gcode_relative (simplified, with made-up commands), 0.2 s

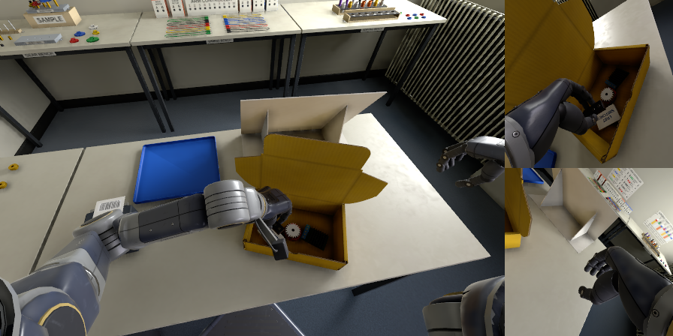R 410 -478 1050, 8 4 -100, 90 42 9, 32, tips 15 23 124, 21 70 125, 4 70 125, -12 71 122, -27 73 109. L 336 -56 946, 0 1 -100, -65 76 0, 17, tips 16 -32 123, 24 -64 125, 6 -64 125, -10 -43 56, -22 -41 51. Base. Head 0 52. Camera 108 -3 1459, 62 0 -79, 0 -100 0

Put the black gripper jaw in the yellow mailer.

T1 G91 G1 X-0.2 Y0.5 Z0.3 A0.0 B0.0 C0.0 S31.3
T2 G91 G1 X-1.3 Y-3.2 Z-32.8 A0.0 B0.0 C-0.6 S2.0
